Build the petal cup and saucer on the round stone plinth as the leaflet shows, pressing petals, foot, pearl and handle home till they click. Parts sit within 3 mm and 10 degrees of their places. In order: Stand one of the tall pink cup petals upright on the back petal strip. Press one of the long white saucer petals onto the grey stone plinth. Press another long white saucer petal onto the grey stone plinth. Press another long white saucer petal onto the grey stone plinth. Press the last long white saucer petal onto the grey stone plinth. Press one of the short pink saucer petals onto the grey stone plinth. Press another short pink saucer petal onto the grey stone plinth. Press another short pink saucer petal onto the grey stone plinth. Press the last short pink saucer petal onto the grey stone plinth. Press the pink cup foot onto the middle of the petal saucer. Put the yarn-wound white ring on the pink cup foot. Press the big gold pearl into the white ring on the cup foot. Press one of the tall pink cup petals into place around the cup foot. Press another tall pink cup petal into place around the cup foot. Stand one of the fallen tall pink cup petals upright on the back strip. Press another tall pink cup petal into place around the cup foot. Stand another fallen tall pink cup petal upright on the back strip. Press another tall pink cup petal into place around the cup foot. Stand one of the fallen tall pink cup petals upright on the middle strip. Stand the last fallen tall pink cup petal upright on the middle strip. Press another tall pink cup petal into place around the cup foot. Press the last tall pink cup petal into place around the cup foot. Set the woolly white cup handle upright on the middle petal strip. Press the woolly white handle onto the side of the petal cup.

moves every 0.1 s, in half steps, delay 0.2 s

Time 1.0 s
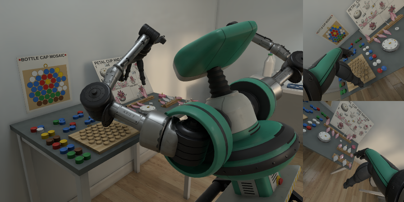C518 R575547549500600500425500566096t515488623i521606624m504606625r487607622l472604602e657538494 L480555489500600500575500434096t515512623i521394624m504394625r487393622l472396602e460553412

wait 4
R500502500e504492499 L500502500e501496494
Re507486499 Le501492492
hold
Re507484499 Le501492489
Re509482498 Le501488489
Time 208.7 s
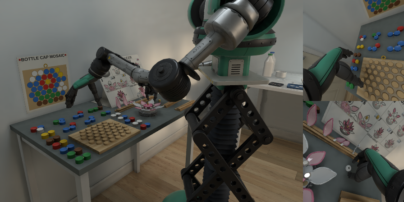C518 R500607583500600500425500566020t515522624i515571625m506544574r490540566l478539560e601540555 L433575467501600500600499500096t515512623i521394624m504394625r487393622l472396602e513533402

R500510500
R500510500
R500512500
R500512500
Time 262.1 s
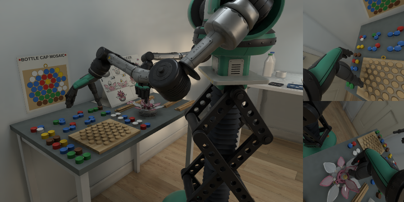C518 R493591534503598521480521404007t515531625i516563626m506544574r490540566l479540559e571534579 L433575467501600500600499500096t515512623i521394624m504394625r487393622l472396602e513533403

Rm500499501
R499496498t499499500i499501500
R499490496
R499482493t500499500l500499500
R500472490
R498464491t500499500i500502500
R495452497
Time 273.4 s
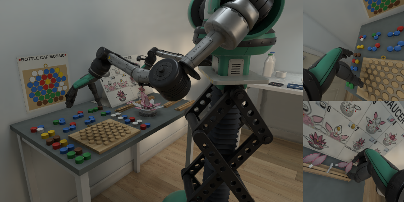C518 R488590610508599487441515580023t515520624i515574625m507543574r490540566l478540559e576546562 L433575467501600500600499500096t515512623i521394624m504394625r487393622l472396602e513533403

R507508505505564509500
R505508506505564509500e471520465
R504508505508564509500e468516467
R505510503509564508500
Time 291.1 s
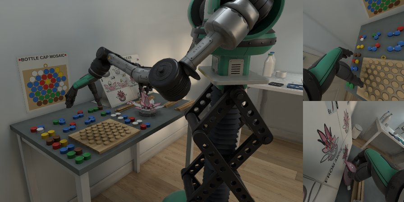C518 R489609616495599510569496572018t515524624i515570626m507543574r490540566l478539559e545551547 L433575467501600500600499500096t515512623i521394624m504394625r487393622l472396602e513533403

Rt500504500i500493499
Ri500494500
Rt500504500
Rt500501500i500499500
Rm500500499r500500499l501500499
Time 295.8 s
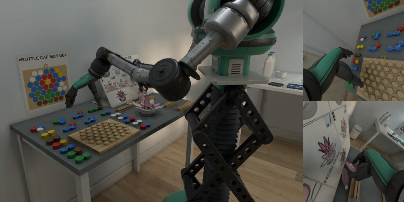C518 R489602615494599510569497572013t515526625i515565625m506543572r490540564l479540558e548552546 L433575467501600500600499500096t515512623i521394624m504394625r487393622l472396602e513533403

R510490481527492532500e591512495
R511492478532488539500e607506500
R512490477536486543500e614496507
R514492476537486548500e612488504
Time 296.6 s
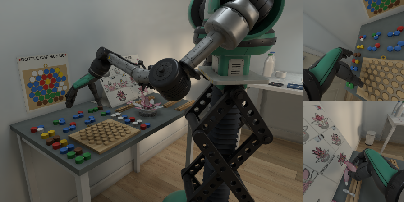C518 R491596609447573543561497579013t515526625i515565625m506543572r490540564l479540558e584552544 L433575467501600500600499500096t515512623i521394624m504394625r487393622l472396602e513533403

R507512486510496515500e519496498
R502520493
R499518498
R500510503
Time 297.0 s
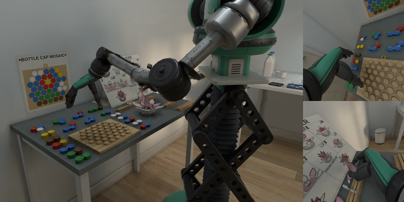C518 R493597606434558548558498582013t515526625i515565625m506543572r490540564l479540558e589550543 L433575467501600500600499500096t515512623i521394624m504394625r487393622l472396602e513533403

R501504502
hold
hold
R500502500503500500500
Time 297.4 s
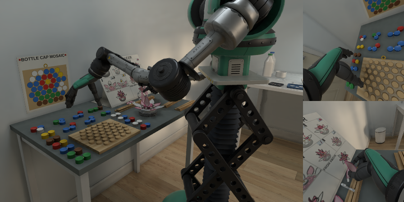C518 R493599606434558548558498582013t515526625i515565625m506543572r490540564l479540558e588551543 L433575467501600500600499500096t515512623i521394624m504394625r487393622l472396602e513533403

R499504498507502502500
R497506497507502502500
R496506498507502502500
R498508501
R498508501
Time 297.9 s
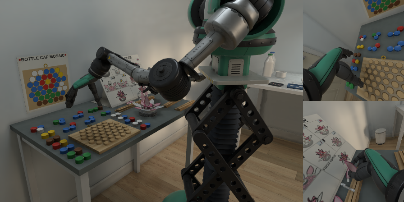C518 R492600606434555551559495581013t515526625i515565625m506543572r490540564l479540558e587551542 L433575467501600500600499500096t515512623i521394624m504394625r487393622l472396602e513533403

R498506501
R498504501
R500504500
hold
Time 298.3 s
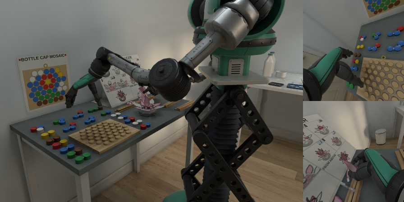C518 R492601606434554552559494581013t515526625i515565625m506543572r490540564l479540558e586552542 L433575467501600500600499500096t515512623i521394624m504394625r487393622l472396602e513533403

hold
hold
R504500499504502505500
R506502495509502511500
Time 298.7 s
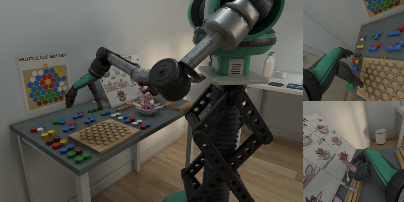C518 R492602606434554552559494581013t515526625i515565625m506543572r490540564l479540558e586552542 L433575467501600500600499500096t515512623i521394624m504394625r487393622l472396602e513533403

R506502495510500512500
R505502493508500509500
R503500497504500507500
R502502499e498504481
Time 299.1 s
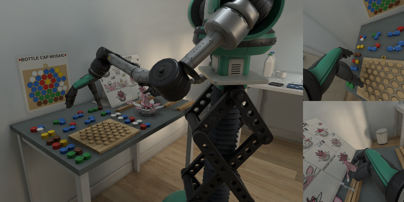C518 R493602606431546556560494580013t515526625i515565625m506543572r490540564l479540558e586552541 L433575467501600500600499500096t515512623i521394624m504394625r487393622l472396602e513533403

R500502500501500502500e497504477
R500502497e495504478
R500502500501500502500e498502488
R500500500501500502500
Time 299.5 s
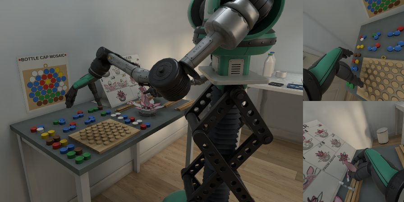C518 R493602605430545556560494580013t515526625i515565625m506543572r490540564l479540558e586552538 L433575467501600500600499500096t515512623i521394624m504394625r487393622l472396602e513533403

R500500500
hold
hold
R500498500503502500500e494504484
R500500500e484510459
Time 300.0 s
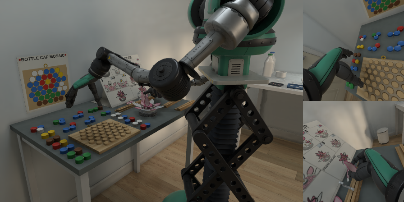C518 R493602605430544556560494580013t515526625i515565625m506543572r490540564l479540558e586553537 L433575467501600500600499500096t515512623i521394624m504394625r487393622l472396602e513533403

R499502498506504501500e475512438
R499506498506502501500e470510432
R499506498e471506443
R502506499e484502464
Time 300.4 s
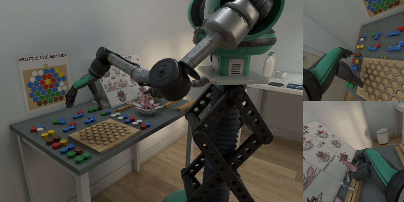C518 R493603605431542559562492578013t515526625i515565625m506543572r490540564l479540558e581555526 L433575467501600500600499500096t515512623i521394624m504394625r487393622l472396602e513533403

Re493500485
hold
hold
Rt500501500i500499500
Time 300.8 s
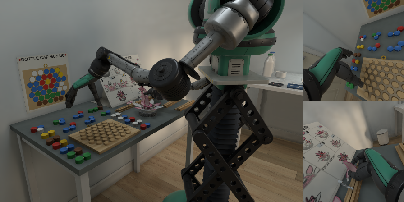C518 R493604605431542559561491578013t515525625i515565625m506543572r490540564l479540558e579555522 L433575467501600500600499500096t515512623i521394624m504394625r487393622l472396602e513533403

Rt499500500i500499500
Rt500499500i500501500
Rt500498500i500502500
Rt500497500i500503500
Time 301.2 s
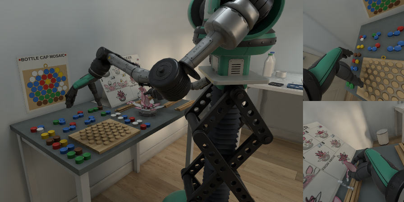C518 R493604605431542559562491578014t515525625i515565626m506543572r490540564l479540558e579555522 L433575467501600500600499500096t515512623i521394624m504394625r487393622l472396602e513533403

Rt500497500i500504500
Rt500497500i500505500m500500501r500500501l500500501
hold
Rt500500499m500500502r500500502
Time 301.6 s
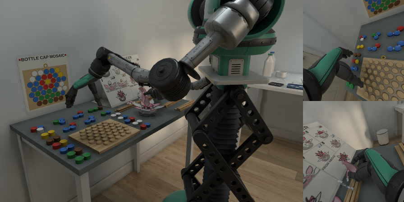C518 R493604605431542559562491578019t515522625i515568626m506543572r490540564l479540558e579555522 L433575467501600500600499500096t515512623i521394624m504394625r487393622l472396602e513533403

Rl500500501
hold
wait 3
R503492497e509498508
R505484496e517496512
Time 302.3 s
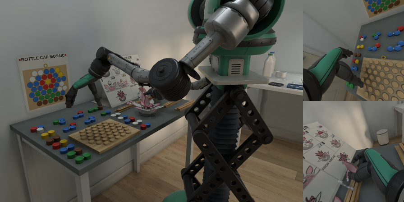C518 R493604605431542559562491578021t515522624i515571626m506543574r490540566l479539559e579555522 L433575467501600500600499500096t515512623i521394624m504394625r487393622l472396602e513533403

R508474494e526494515
R508468494t500502501i499497500e531494519
R502460499499496498500t500504501i499495500e532494526
R494458502496492495500t500504500i500494500e531492537
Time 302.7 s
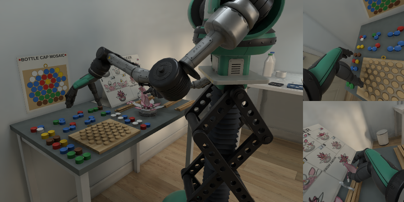C518 R494598604431542559561491578019t515522624i515570626m506543574r490540566l479539559e584554525 L433575467501600500600499500096t515512623i521394624m504394625r487393622l472396602e513533403

R492468506490480488500t500506500e542484551
R495482509483466480500t500504499i500496499m500500499r500500499e553474558
R496488511478456474500t500502500i500499500m500501500r499500500e557466569
R497486513477450469500t500501499i500497499r500500499e555454592
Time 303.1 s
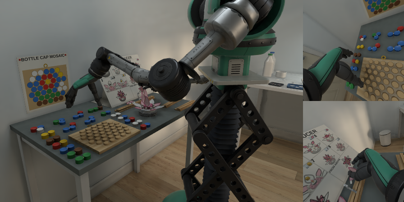C518 R493593605427553542546493588011t515528624i515565625m506543574r490540566l479539559e592551534 L433575467501600500600499500096t515512623i521394624m504394625r487393622l472396602e513533403

R495488512479448465500i500498500m500500499l500500499e547442614
R493490511484446464500t500501500i499500500m500500501r500500501l500499500e534428630
R493492511487448462500i500501501r500500501e517414637
R493492511488448461500i500501500m500500501
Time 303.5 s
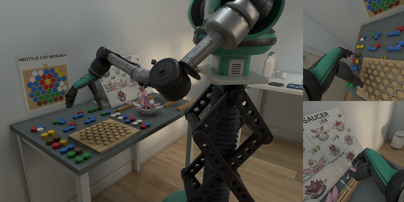C518 R491591606431572512515498599010t515529624i515563625m506543573r490540565l478539559e601540555 L433575467501600500600499500096t515512623i521394624m504394625r487393622l472396602e513533403

R490490510493448460500
R490492510495448460500
R489492509500448459500e453404593
R487492506503448459500e450434565
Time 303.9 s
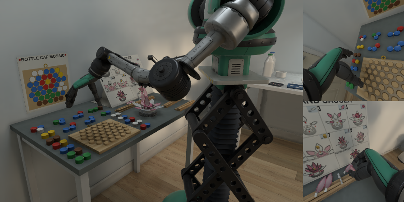C518 R490590607458589484475505597010t515529624i515564625m506544574r490540566l478539559e598520580 L433575467501600500600499500096t515512623i521394624m504394625r487393622l472396602e513533403

R487492506505450459500e452466539
R485492507509450461500e455482527
R487492506510452465500e450474528
R490494503511456470500
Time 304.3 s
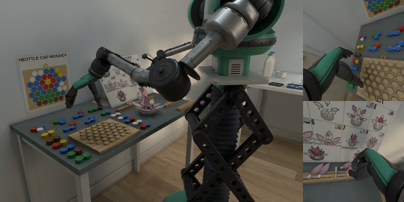C518 R488589608491597479444512582010t515529624i515564625m506544574r490540566l478539559e588510590 L433575467501600500600499500096t515512623i521394624m504394625r487393622l472396602e513533402

R491496502514464476500
R493498504512472480500
R493498504507482486500
R493500504505488493500
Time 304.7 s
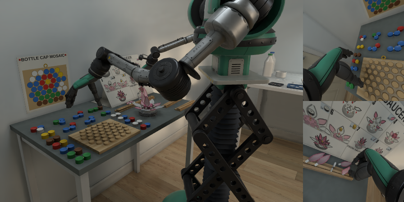C518 R487588608510599486430517569010t515529624i515564625m506544574r490540566l478539559e579503595 L433575467501600500600499500096t515512623i521394624m504394625r487393622l472396602e513533403

R496504501
hold
R500502500500500500500
hold
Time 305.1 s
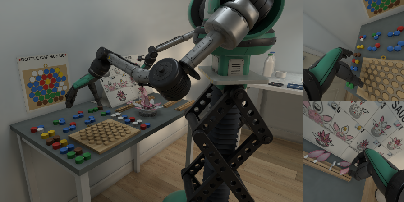C518 R486589609514598489427517566010t515529624i515564625m506544574r490540566l478539559e576502596 L433575467501600500600499500096t515512623i521394624m504394625r487393622l472396602e513533403

hold
hold
R502508496500498500500
R504518492
R505526491500498500500
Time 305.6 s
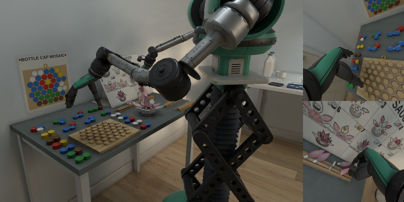C518 R486590608514598489426518565010t515529624i515564625m506544574r490540566l478539559e575502597 L433575467501600500600499500096t515512623i521394624m504394625r487393622l472396602e513533403

R508530491500498500500e491498502
R508528491e491498502
R509524492500498500500
R508518494
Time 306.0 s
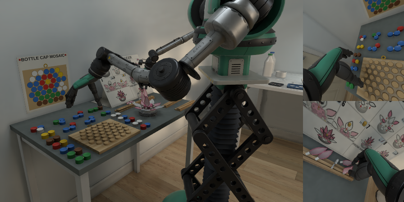C518 R487595607514598490425518564010t515529624i515564625m506544574r490540566l478539559e573501597 L433575467501600500600499500096t515512623i521394624m504394625r487393622l472396602e513533403

R506514495
hold
hold
hold
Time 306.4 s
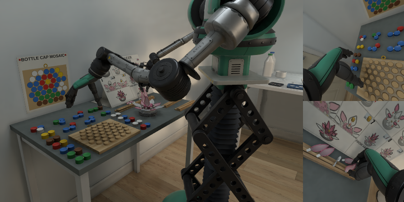C518 R488598606514598490425517564010t515529624i515564625m506544574r490540566l478539559e573502597 L433575467501600500600499500096t515512623i521394624m504394625r487393622l472396602e513533403

Rt500504500i500496500
hold
Rt500504500i500496500
Rt500504500i501496500
Rt500504500i501496500
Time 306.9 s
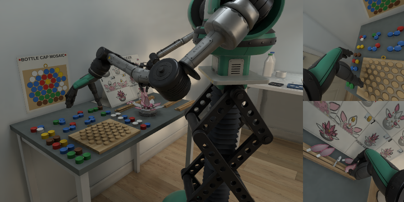C518 R488598606514598490425517564004t515533624i515561625m506543574r490540566l478539559e573502597 L433575467501600500600499500096t515512623i521394624m504394625r487393622l472396602e513533403

Rt500504500i501496500
Rt500504500i500496500
Rt500504500i500496500
Rt500504500i500496500
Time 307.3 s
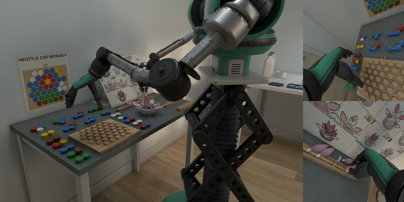C518 R488598606514598490425517564000t515537624i516556625m506543574r490540566l478539559e573502597 L433575467501600500600499500096t515512623i521394624m504394625r487393622l472396602e513533403

Rt500504500i501495500
R500496500t500501499i500498499
R500490500t500502499i500497499m500500498r500500498l501501499
R500484500l501501498
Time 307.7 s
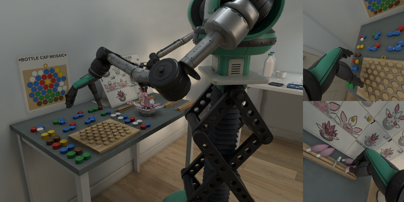C518 R488598606514598490425517564000t515539625i517554626m506543574r490540566l478539559e573502597 L433575467501600500600499500096t515512623i521394624m504394625r487393622l472396602e513533403

R500480500i500498499m500500497r500500497
R502482499r500501498
R500486500
R500492500
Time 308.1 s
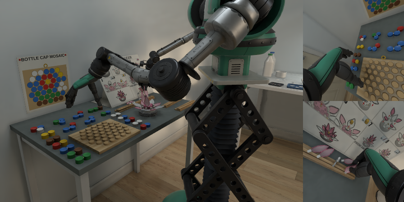C518 R488594606514598490425517564000t515539624i516554625m506544571r490540563l479540557e575502596 L433575467501600500600499500096t515512623i521394624m504394625r487393622l472396602e513533403

hold
hold
R499492498t501504499i501496499
R499484496t501508497i501492497m500500498r500500498l500500498e512508495
R498478488t501511496i502489496m500500497r500500497e519516492
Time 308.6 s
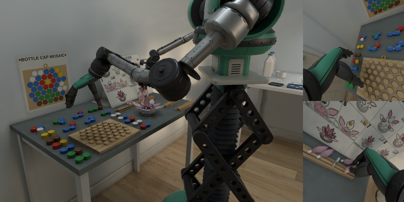C518 R488593606514598490425517564000t515539624i516554625m506544571r490541563l479540557e576502596 L433575467501600500600499500096t515512623i521394624m504394625r487393622l472396602e513533403

R499476480m500500497l500500498e519516492
R498470466500492500500m500500497r500500497l501501498
R497468453500482500500m500500497l501501498e521512491
R496466439501470502500m500500497r500501497l500501498e524516488
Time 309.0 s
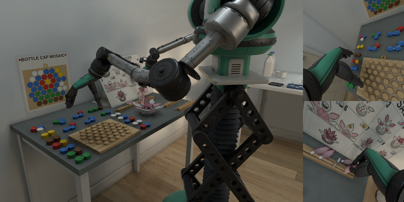C518 R488589603514598490425517564000t515540624i517553625m506544568r490541561l479540555e580505595 L433575467501600500600499500096t515512623i521394624m504394625r487393622l472396602e513533403

R497466427501464502500m500500497l500500498e524522485
R498466413501456502500e520516489
R495464406501450502500m500501498r499501498l500501498e510504497
R494466399500444503500e503504497
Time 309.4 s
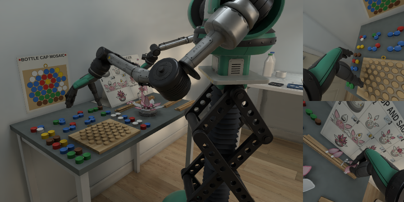C518 R488582590515599494413516546000t515540624i517553625m506544565r490541558l479541553e584508592 L433575467501600500600499500096t515512623i521394624m504394625r487393622l472396602e513533403

R496470397500442503500e499506498
R496474397501444504500e487496506
R497476396501446504500e473482514
R496482394498446504500e460472520
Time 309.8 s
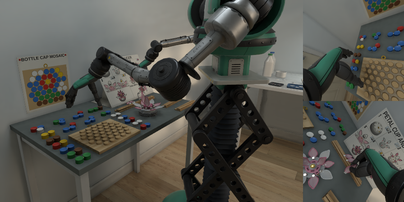C518 R487576570514599501401514509000t515540624i517553625m506545563r490542556l478542551e583508593 L433575467501600500600499500096t515512623i521394624m504394625r487393622l472396602e513533403

R496486397497450503500e444464523
R498500406498458501500
R499514420498470501500
R499532454498484501500
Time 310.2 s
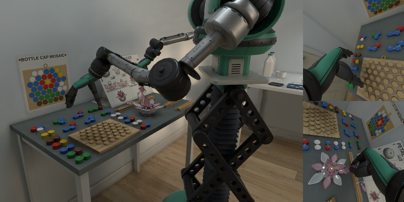C518 R486573549511599506404512473000t515540624i517553625m506545563r490542556l478542551e572501597 L433575467501600500600499500096t515512623i521394624m504394625r487393622l472396602e513533403

R500542484e470496501
R499540498e493522495
R500530500
R500520500
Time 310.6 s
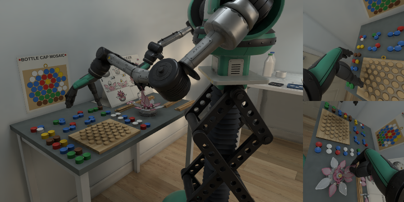C518 R486579540509599507408512463000t515540624i517553625m506545563r490542556l478542551e564499598 L433575467501600500600499500096t515512623i521394624m504394625r487393622l472396602e513533403

hold
R500504500
hold
hold
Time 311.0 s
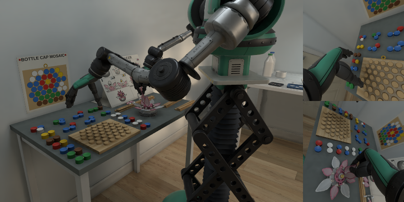C518 R486583540509599507408511463000t515540624i517553625m506545563r490542556l478542551e565502597 L433575467501600500600499500096t515512623i521394624m504394625r487393622l472396602e513533403

hold
R500502500
R499506498498498501500
R499510498
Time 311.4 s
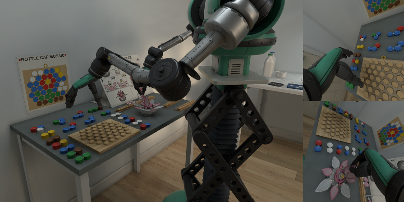C518 R486583541509599507408511464000t515540624i517553625m506545563r490542556l478542551e565503597 L433575467501600500600499500096t515512623i521394624m504394625r487393622l472396602e513533403

R499510498498498501500
R499510498498498501500
R500512497
R502512499
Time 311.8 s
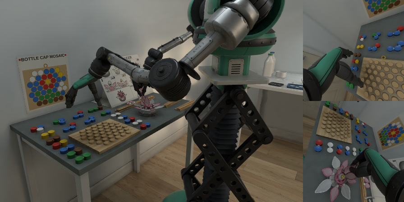C518 R485585540508599506408510462000t515540624i517553625m506545563r490542556l478542551e566505597 L433575467501600500600499500096t515512623i521394624m504394625r487393622l472396602e513533403

R502512499
R500510500
R500512500
R500512500
